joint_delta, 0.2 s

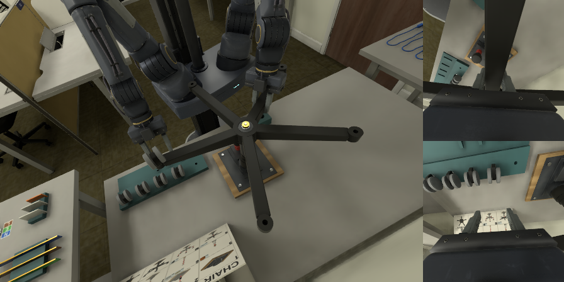R joints 23 -1 -14 139 -33 9 3, 313 -382 901, 41 -11 -91, 25 97 0, 58. L joints -43 35 -16 105 2 40 -41, 423 -27 942, 10 -24 -97, 93 36 0, 32. Torso joints 494. Base. Camera 756 -364 1426, -56 22 -80, 57 80 -18

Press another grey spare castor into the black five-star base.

R477539456510374444629500 L504498502502503498497468 B500500500
